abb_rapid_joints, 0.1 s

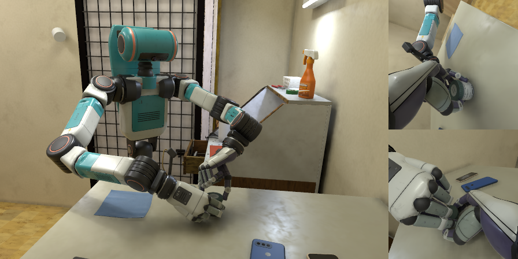R joints 54 40 -47 76 -89 43 -155, 667 -130 22, -4 79 -62, 100 5 0, 40, tips 15 16 122, 25 70 123, 7 71 122, -8 29 64, -17 31 57. L joints 82 2 -70 43 104 -67 -98, 658 -126 49, 40 -24 -88, 51 86 0, 24, tips 14 -16 122, 14 -78 123, 7 -32 71, -8 -28 65, -17 -31 57. Torso joints 379. Camera 1151 -595 426, -75 60 -27, 62 78 2
T_ROB_R: MoveAbsJ [54.3,39.8,-47.1,76.4,-88.6,42.9,-154.5], vmax, fine, tool0;
T_ROB_R: g_MoveTo 39.7;
T_ROB_R: Set_thumb [15.1,15.8,122.3];
T_ROB_R: Set_index [24.5,70.2,122.7];
T_ROB_R: Set_middle [6.7,70.7,122.3];
T_ROB_R: Set_ring [-7.7,28.8,64.1];
T_ROB_R: Set_little [-17.1,31.0,56.8];
T_ROB_L: MoveAbsJ [81.9,1.9,-69.5,43.4,103.8,-66.8,-98.5], vmax, fine, tool0;
T_ROB_L: g_MoveTo 24.3;
T_ROB_L: Set_thumb [14.1,-15.8,122.0];
T_ROB_L: Set_index [14.5,-78.0,122.9];
T_ROB_L: Set_middle [7.0,-32.2,71.3];
T_ROB_L: Set_ring [-7.8,-28.0,65.0];
T_ROB_L: Set_little [-16.9,-30.9,56.6];
Set_torso [379.0];

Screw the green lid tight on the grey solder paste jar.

T_ROB_R: MoveAbsJ [54.4,39.7,-47.0,76.3,-88.4,43.1,-154.7], vmax, fine, tool0;
T_ROB_R: g_MoveTo 24.7;
T_ROB_R: Set_thumb [17.1,48.7,111.6];
T_ROB_R: Set_index [21.6,55.0,118.9];
T_ROB_R: Set_middle [5.7,55.6,116.9];
T_ROB_R: Set_ring [-8.0,29.0,62.5];
T_ROB_R: Set_little [-16.6,30.9,57.8];
T_ROB_L: MoveAbsJ [81.3,4.7,-71.2,50.3,100.2,-61.6,-88.5], vmax, fine, tool0;
T_ROB_L: g_MoveTo 24.8;
T_ROB_L: Set_thumb [14.3,-14.8,122.0];
T_ROB_L: Set_index [14.8,-78.6,122.9];
T_ROB_L: Set_middle [7.0,-31.9,72.2];
T_ROB_L: Set_ring [-7.8,-28.0,66.3];
T_ROB_L: Set_little [-16.8,-30.1,57.8];
